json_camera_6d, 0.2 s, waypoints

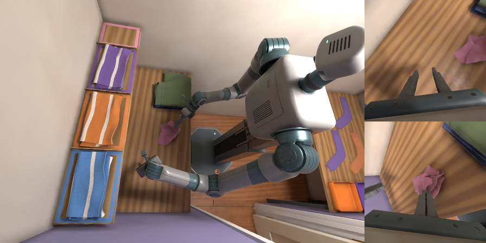R -40 30 1190, -56 66 51, 51 -22 83, 2. L -230 244 1049, -38 6 92, 76 -55 35, 46. Base. Camera 1202, 17 -34 -92
{"right": {"position": [-0.040, 0.030, 1.190], "rotation": [-0.660, -0.722, 0.210, 0.505, -0.219, 0.835], "gripper": 0.002}, "left": {"position": [-0.230, 0.244, 1.049], "rotation": [-0.527, -0.834, -0.165, 0.761, -0.549, 0.345], "gripper": 0.046}, "base": [0.000, 0.000, 0.000]}

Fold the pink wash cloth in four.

{"right": {"position": [-0.029, 0.034, 1.201], "rotation": [-0.637, -0.679, 0.364, 0.568, -0.096, 0.817], "gripper": 0.000}, "left": {"position": [-0.230, 0.244, 1.049], "rotation": [-0.527, -0.834, -0.165, 0.761, -0.550, 0.345], "gripper": 0.046}, "base": [0.000, 0.000, -0.001]}
